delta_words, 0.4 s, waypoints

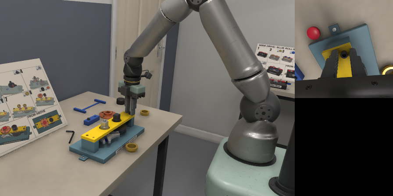R -40 413 998, -1 100 0, 74 0 -67, 20. Camera 1360, 3 33 94, 100 -8 0

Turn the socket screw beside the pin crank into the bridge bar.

R up 1 near 1 ccw 55
